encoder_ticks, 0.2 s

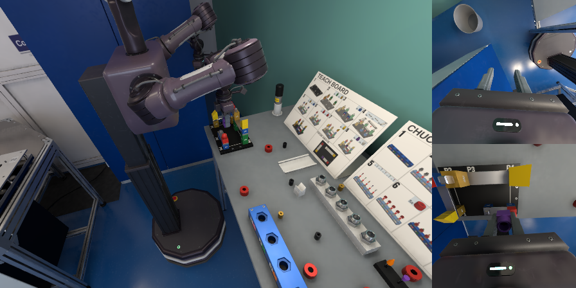R joints 111 19 -107 122 -72 12 8, 341 -32 145, -1 -1 -100, 7 -100 1, 27. L joints 114 4 107 108 65 18 -48, 323 534 142, -1 0 -100, -43 -90 0, 46. Torso joints 795. Base. Camera 180 -795 707, 10 74 -66, 97 -22 -11
3313,2267,833,3441,1231,2185,2138,27,3347,2089,3263,3277,2787,2250,1506,46,795,0,0,2048

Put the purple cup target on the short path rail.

3322,2176,831,3415,1271,2191,2229,0,3347,2088,3263,3278,2787,2250,1506,46,795,0,0,2048
